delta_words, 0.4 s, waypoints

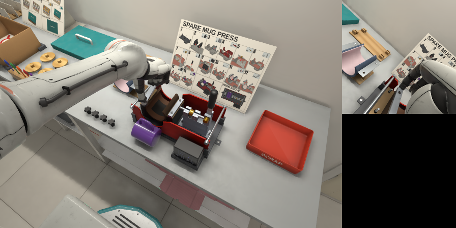R -90 561 515, 0 100 0, 34 0 94, 63, tips 21 10 177, 21 125 178, 9 64 89, -14 60 79, -31 60 72. Base. Camera 730, -1 81 58, 100 2 0

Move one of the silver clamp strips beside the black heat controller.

R right 31 up 2 near 67 ccw 27 close 15t501521499i501480500m500500500r500500500l501500500 B500500500
